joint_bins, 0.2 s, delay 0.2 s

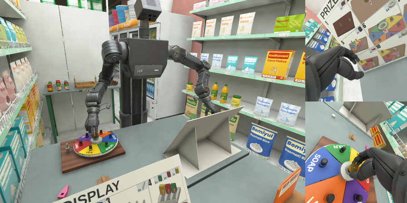R joints -55 -6 31 135 26 -46 -7, 181 -350 87, 1 0 -100, 93 -36 0, 22, tips 12 21 104, 20 56 105, 5 56 105, -9 35 48, -18 34 44. L joints 1 74 -43 127 10 -59 83, 378 322 121, 0 0 -100, -97 -26 0, 31, tips 13 -17 105, 20 -61 106, 6 -61 106, -9 -34 56, -18 -33 50. Torso joints 880. Base. Camera 970 -470 540, -81 49 -32, 50 86 3

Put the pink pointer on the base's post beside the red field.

127 128 127 128 128 130 128 25 128 124 129 128 130 129 128 130 128 128 129 128 128 128 128 128 128 128 128 128 129 128 98 128 128 128 128 128 128 128 128 128 128 128 128 128 128 128 128 128 128 128
